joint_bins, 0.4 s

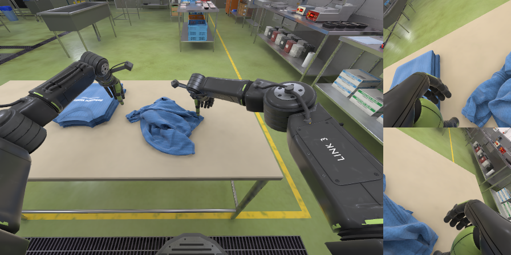R joints 94 2 -112 51 -111 66 -98, 676 -46 872, 0 0 -100, 92 -39 0, 54, tips 15 12 124, 21 82 125, 4 82 125, -13 82 122, -27 83 110. L joints 84 36 -74 55 60 -71 40, 682 334 927, -8 -5 -100, -94 -34 9, 39, tips 15 -22 124, 21 -75 125, 4 -78 125, -12 -78 121, -28 -79 109. Torso joints 364. Base. Head 0 46. Camera 105 2 1334, 69 0 -72, 0 -100 0

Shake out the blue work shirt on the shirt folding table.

119 115 128 101 130 125 122 140 128 129 128 128 127 128 128 128 128 128 127 128 128 128 128 127 97 126 72 124 120 142 89 128 127 128 128 130 128 128 129 128 128 131 128 128 129 128 128 128 128 128 128 128
